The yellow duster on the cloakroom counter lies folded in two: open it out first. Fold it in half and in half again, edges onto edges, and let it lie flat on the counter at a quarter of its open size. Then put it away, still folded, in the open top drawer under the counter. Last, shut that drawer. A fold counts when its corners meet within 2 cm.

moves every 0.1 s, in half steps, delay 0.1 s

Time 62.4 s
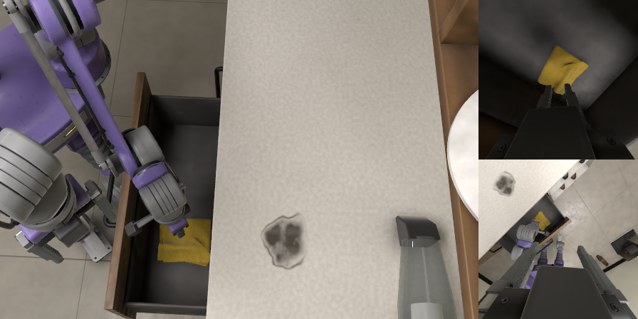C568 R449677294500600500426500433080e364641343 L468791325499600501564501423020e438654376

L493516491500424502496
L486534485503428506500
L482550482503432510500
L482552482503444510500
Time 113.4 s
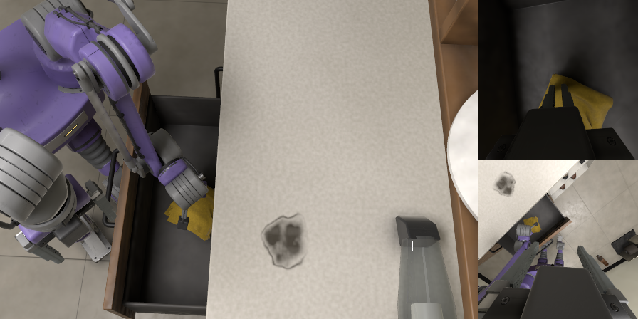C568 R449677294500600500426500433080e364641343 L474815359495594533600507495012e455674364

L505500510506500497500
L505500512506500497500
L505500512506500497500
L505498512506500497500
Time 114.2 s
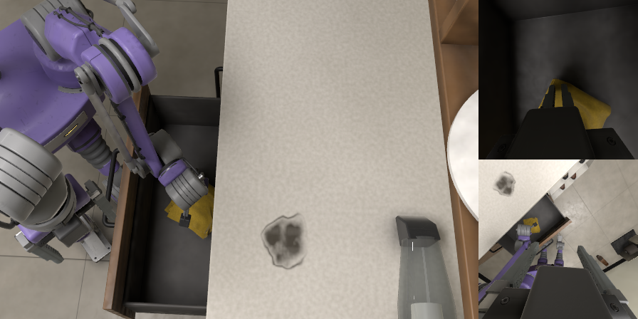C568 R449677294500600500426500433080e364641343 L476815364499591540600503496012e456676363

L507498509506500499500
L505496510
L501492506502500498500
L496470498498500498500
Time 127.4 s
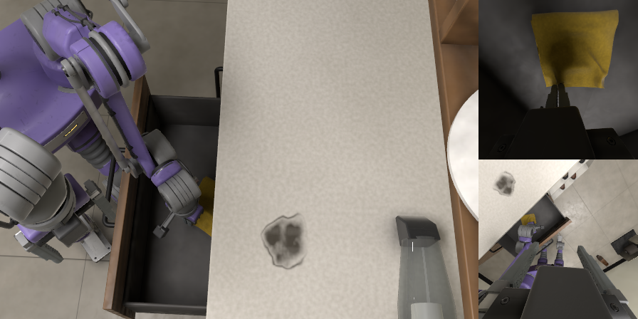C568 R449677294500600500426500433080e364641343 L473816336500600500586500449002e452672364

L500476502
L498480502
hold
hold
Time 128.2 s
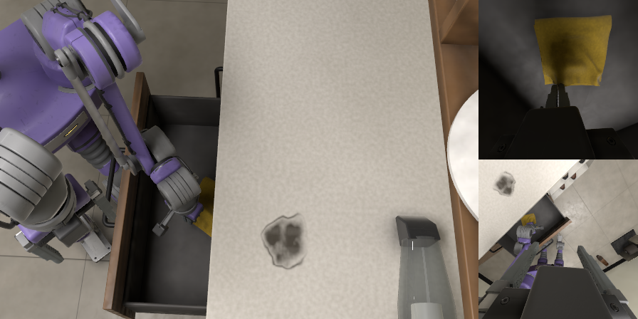C568 R449677294500600500426500433080e364641343 L473813337500600500586501449002e451669366

L500516504502500500520
L500510502
L498502500500500500500
hold
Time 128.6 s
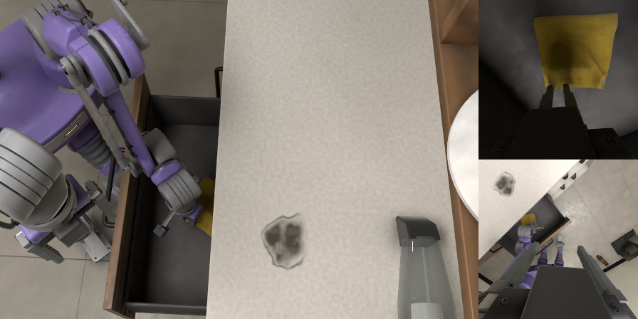C568 R449677294500600500426500433080e364641343 L473816337499600501586501449022e452671364

L500498500500500500509
L500486500
L500474502500500500509
L500468502
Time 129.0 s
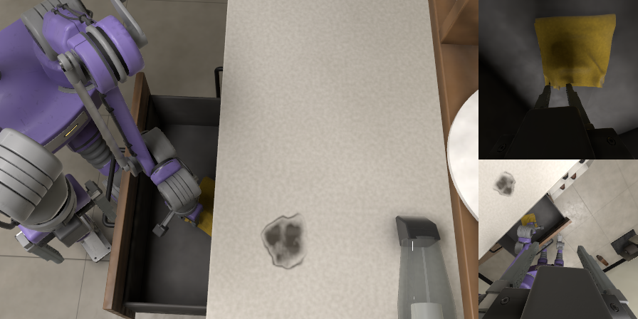C568 R449677294500600500426500433080e364641343 L473814337499600501586501449038e451670365

L500466502500500500510
L500466502
L500470502
L500482502
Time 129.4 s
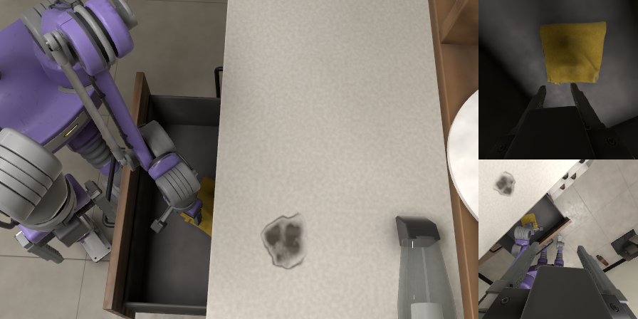C568 R449677294500600500426500433080e364641343 L473806338499600501586501449050e448664369

hold
hold
hold
L500510500500500502472
L502522500500500502460
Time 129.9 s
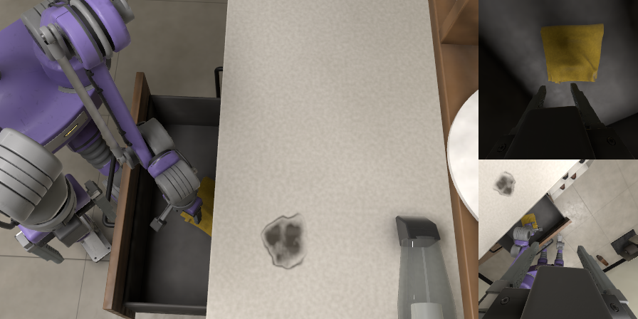C568 R449677294500600500426500433080e364641343 L473805338499600501586501449050e447662371

L504526498500500502460
L504526498500500502460
L502526500500500502469
L500526500
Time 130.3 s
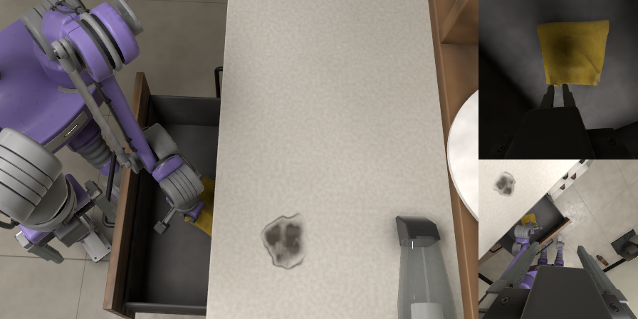C568 R449677294500600500426500433080e364641343 L473811338497600501586503449010e450666368

L500520500
L498514500
L496512502
L494512503
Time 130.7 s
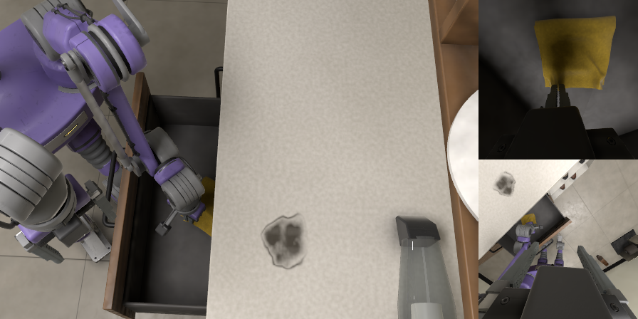C568 R449677294500600500426500433080e364641343 L473815338497600501586503449002e452670366

L494512503
L494512505
hold
hold
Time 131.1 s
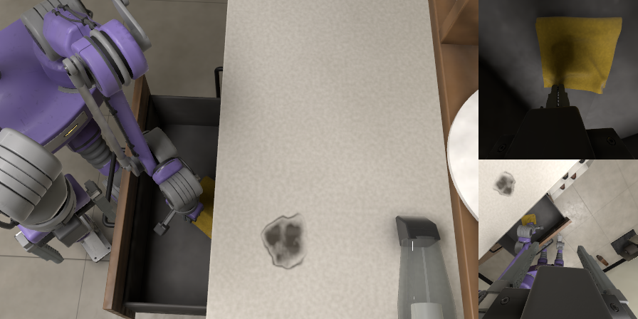C568 R449677294500600500426500433080e364641343 L472816338497600501586503449001e453672364

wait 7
L500502500
L500494500
L500484500500500500524
L500468500
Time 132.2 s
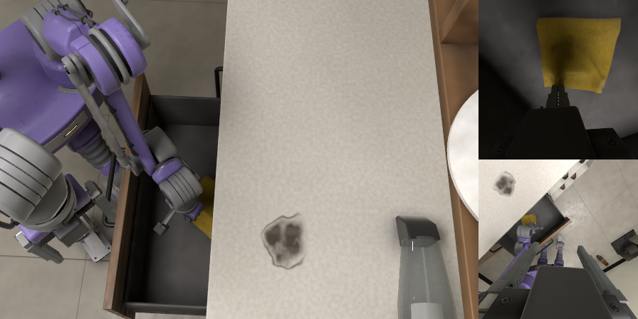C568 R449677294500600500426500433080e364641343 L472815338497600501586503449001e452671365

L500456502500500500540
L500454504500500500540
L502458502500500500527
L502472500
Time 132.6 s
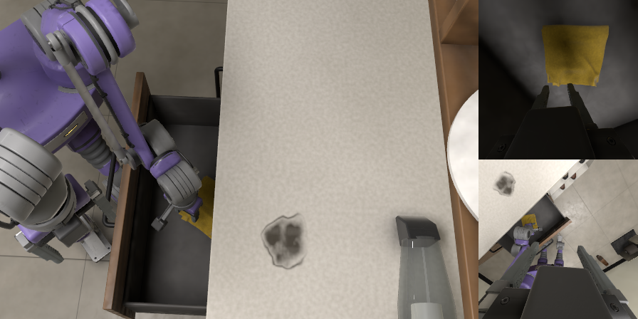C568 R449677294500600500426500433080e364641343 L472806339497600501586503449044e449664370

L502488500
hold
L500500500
hold
hold
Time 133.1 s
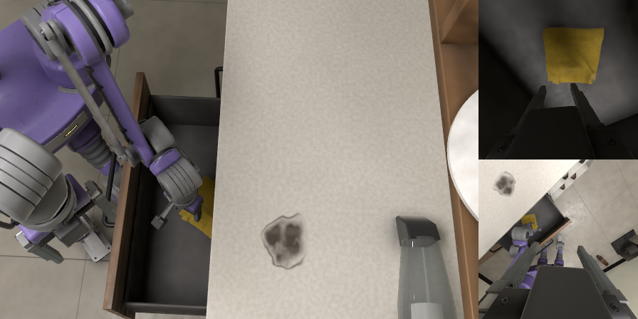C568 R449677294500600500426500433080e364641343 L472804339497600501586503449050e447661372

L492452501498500498483
L486402501497502494475
L482384502499508494500
L484386502499514494484
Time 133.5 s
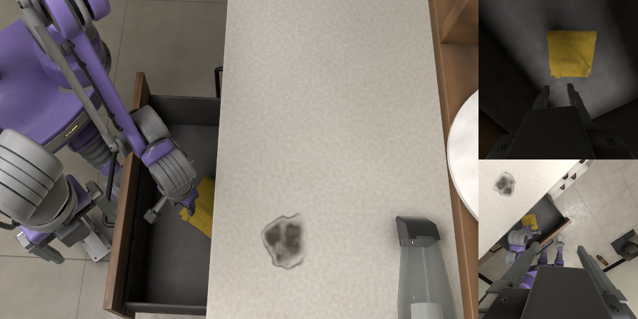C568 R449677294500600500426500433080e364641343 L471790339500600501585501448029e440653379

L490384501501520494500
L490384503503530494500
L490384505505542491500
L485388506507552487500
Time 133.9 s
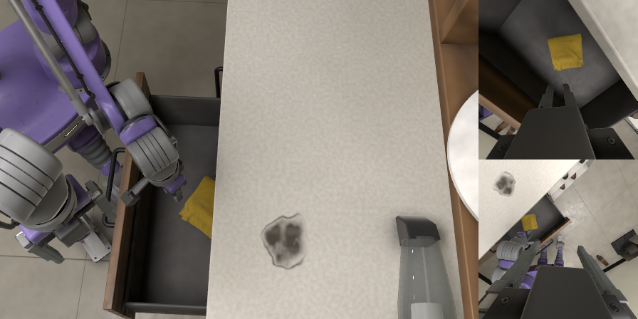C568 R449677294500600500426500433080e364641343 L468765339504600502574498433020e424640399

L465404508507558487500
L441424510507558487500
L417458515505552489500
L397490517505546491500
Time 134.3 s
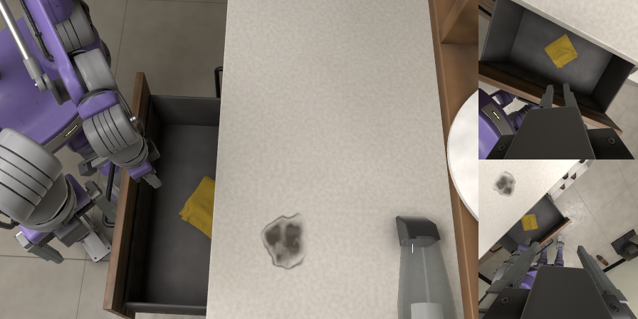C568 R449677294500600500426500433080e364641343 L458746341515599503541497409020e412637419

L389504516505542491500
L387508516505540491500
L389514516505538493500
L397526515503536494500
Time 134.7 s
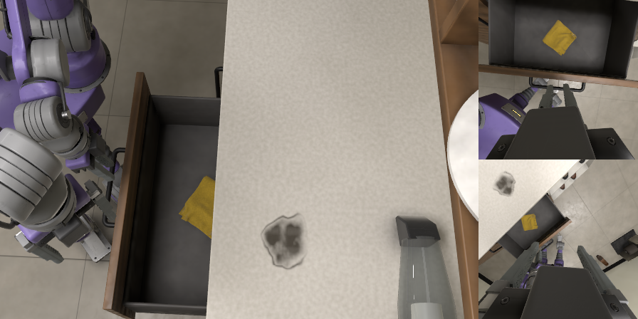C568 R449677294500600500426500433080e364641343 L435747345522598501511498401020e412638433

L431560509504524496500
L468594503502512500500
L496610498
L508608499
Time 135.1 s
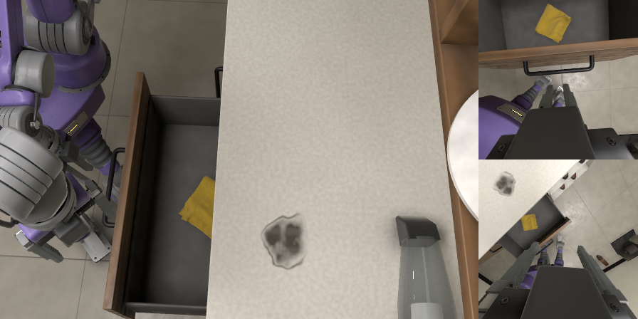C568 R449677294500600500426500433080e364641343 L423762347525597499496500400020e418638424

L524578499
L540544500
L558520498
L572506496
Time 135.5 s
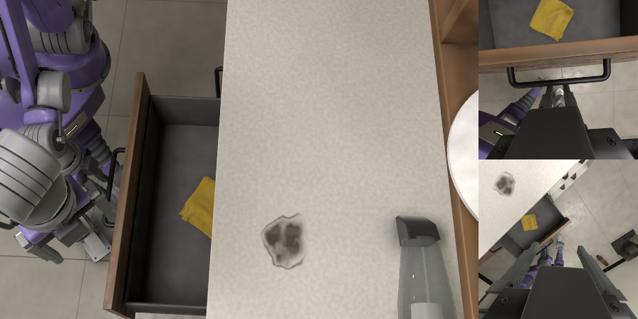C568 R449677294500600500426500433080e364641343 L429777346524597499496500400020e417639400

L582500495
L582498495
L580498495
L580498495
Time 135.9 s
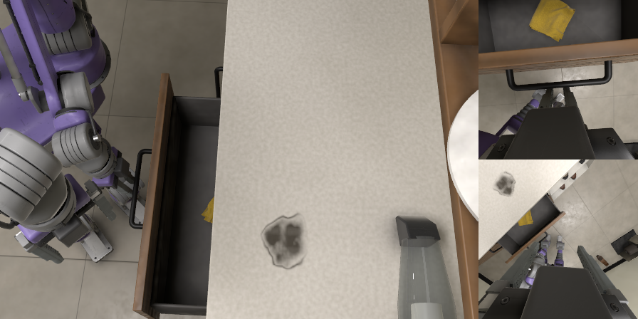C568 R449677294500600500426500433080e364641343 L446777346524597499496500400020e419640399

L580498495
L580500495
L580500495
L578500496
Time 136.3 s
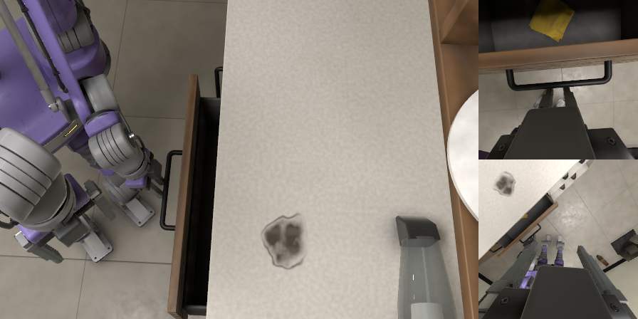C568 R449677294500600500426500433080e364641343 L463777345524597499496500400020e423641397

L574500496
L570498496
L560498498
L548500499
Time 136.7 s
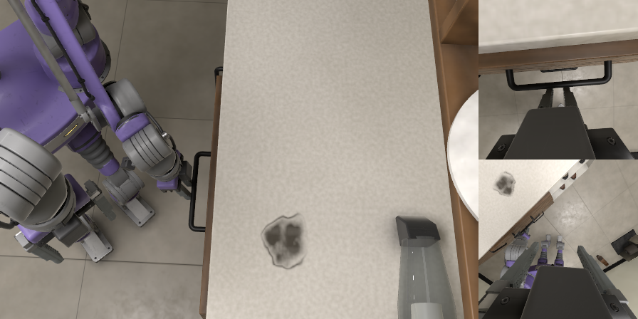C568 R449677294500600500426500433080e364641343 L478777344524597499496500400020e427642394

L536500498
L526500499
L514500500
hold
